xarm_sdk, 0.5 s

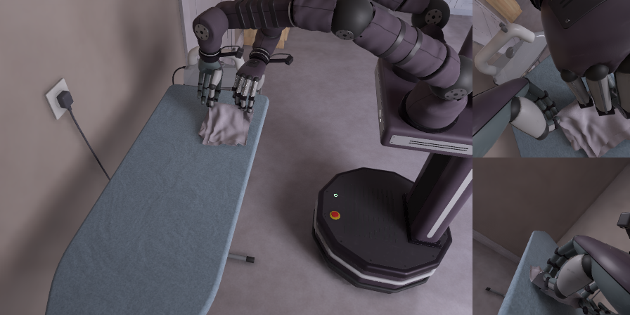R 602 241 949, 10 50 -86, 9 86 50, 0, tips 15 39 137, 21 52 140, 4 50 139, -13 48 136, -28 50 121. L 725 240 948, 5 49 -87, -9 87 49, 0, tips 16 -39 138, 21 -52 141, 4 -48 140, -13 -44 136, -28 -47 121. Camera 437 1115 1622, 16 -69 -71, -97 -22 -1
right.set_servo_cartesian([602.1, 241.0, 949.3, 149.7, 2.2, 172.4])
right.set_gripper_position(0)
right.move_thumb(14.9, 39.0, 137.2)
right.move_index(20.6, 51.5, 139.8)
right.move_middle(3.9, 49.6, 138.9)
right.move_ring(-12.9, 47.6, 136.4)
right.move_little(-27.5, 49.5, 120.7)
left.set_servo_cartesian([724.7, 239.8, 948.3, 150.5, 5.2, -177.2])
left.set_gripper_position(0)
left.move_thumb(16.1, -38.8, 138.2)
left.move_index(21.0, -52.1, 141.1)
left.move_middle(4.3, -47.9, 139.6)
left.move_ring(-12.6, -44.3, 135.7)
left.move_little(-27.9, -47.5, 120.7)

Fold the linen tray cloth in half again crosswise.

right.set_servo_cartesian([601.5, 216.1, 923.3, 149.3, 2.0, 172.4])
right.move_thumb(16.6, 49.5, 133.5)
right.move_index(19.7, 43.3, 136.7)
right.move_middle(4.1, 48.1, 138.1)
right.move_ring(-12.8, 47.6, 136.3)
right.move_little(-27.5, 49.8, 120.8)
left.set_servo_cartesian([725.8, 215.8, 923.6, 150.5, 5.3, -177.2])
left.move_thumb(17.2, -51.3, 133.8)
left.move_index(19.7, -40.8, 136.6)
left.move_middle(4.6, -43.9, 137.5)
left.move_ring(-12.6, -44.2, 135.7)
left.move_little(-27.9, -48.1, 120.7)
